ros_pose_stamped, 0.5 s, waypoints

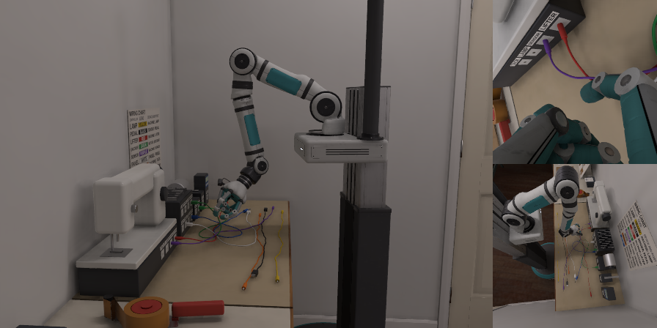R 472 62 118, 62 40 -68, -78 19 -60, 33, tips 0 26 110, 21 -7 140, -16 -17 77, -14 20 140, -27 -8 147. Base. Camera 384 1657 561, -1 -99 -15, -100 1 0
pose: {position: {x: 0.4723, y: 0.0618, z: 0.1180}, orientation: {x: -0.633, y: 0.661, z: -0.075, w: 0.396}}
gripper: {position: 0.0332}
thumb: {thumb_x: 0.0000, thumb_y: 0.0260, thumb_z: 0.1105}
index: {index_x: 0.0213, index_y: -0.0067, index_z: 0.1400}
middle: {middle_x: -0.0155, middle_y: -0.0173, middle_z: 0.0773}
ring: {ring_x: -0.0142, ring_y: 0.0200, ring_z: 0.1398}
little: {little_x: -0.0268, little_y: -0.0085, little_z: 0.1466}
base: {forward: 0.0000, left: 0.0000, turn_left: 0.000}

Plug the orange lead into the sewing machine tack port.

pose: {position: {x: 0.4260, y: 0.2324, z: 0.1007}, orientation: {x: -0.770, y: 0.514, z: 0.013, w: 0.378}}
gripper: {position: 0.0375}
thumb: {thumb_x: 0.0000, thumb_y: 0.0283, thumb_z: 0.1067}
index: {index_x: 0.0259, index_y: -0.0090, index_z: 0.1424}
middle: {middle_x: -0.0153, middle_y: -0.0177, middle_z: 0.0792}
ring: {ring_x: -0.0171, ring_y: 0.0240, ring_z: 0.1418}
little: {little_x: -0.0269, little_y: -0.0084, little_z: 0.1465}
